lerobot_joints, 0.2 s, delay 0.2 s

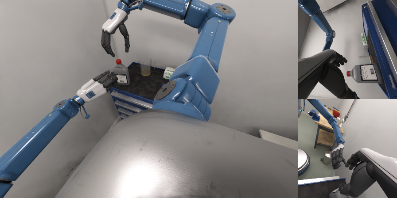R joints 41 104 -26 105 132 -78 -48, 502 -574 334, -2 0 -100, 55 84 -1, 70, tips 21 20 176, 30 112 178, 6 112 178, -18 113 173, -39 115 155. L joints 65 4 -87 85 -11 22 13, 578 -452 153, 36 -91 -20, 82 41 -40, 136, tips 21 15 175, 30 -148 177, 6 -149 178, -17 -150 173, -40 -148 145. Torso joints 455. Camera 88 -77 605, 26 -60 -76, -92 -40 0
{"right_j1.pos": 40.5, "right_j2.pos": 104.4, "right_j3.pos": -26.4, "right_j4.pos": 104.7, "right_j5.pos": 132.1, "right_j6.pos": -77.6, "right_j7.pos": -48.4, "right_grip.pos": 52, "right_thumb_x.pos": 21.1, "right_thumb_y.pos": 20.4, "right_thumb_z.pos": 176.4, "right_index_x.pos": 30.2, "right_index_y.pos": 111.8, "right_index_z.pos": 178.2, "right_middle_x.pos": 5.6, "right_middle_y.pos": 112.0, "right_middle_z.pos": 178.4, "right_ring_x.pos": -18.1, "right_ring_y.pos": 112.6, "right_ring_z.pos": 172.7, "right_little_x.pos": -39.4, "right_little_y.pos": 115.5, "right_little_z.pos": 155.2, "left_j1.pos": 65.1, "left_j2.pos": 3.5, "left_j3.pos": -86.8, "left_j4.pos": 84.9, "left_j5.pos": -10.5, "left_j6.pos": 21.9, "left_j7.pos": 12.6, "left_grip.pos": 100, "left_thumb_x.pos": 21.4, "left_thumb_y.pos": 15.2, "left_thumb_z.pos": 175.2, "left_index_x.pos": 29.7, "left_index_y.pos": -148.2, "left_index_z.pos": 177.1, "left_middle_x.pos": 5.7, "left_middle_y.pos": -148.7, "left_middle_z.pos": 178.2, "left_ring_x.pos": -17.3, "left_ring_y.pos": -150.1, "left_ring_z.pos": 172.9, "left_little_x.pos": -40.0, "left_little_y.pos": -147.7, "left_little_z.pos": 145.4, "t1.pos": 454.8}

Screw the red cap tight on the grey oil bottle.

{"done": true}
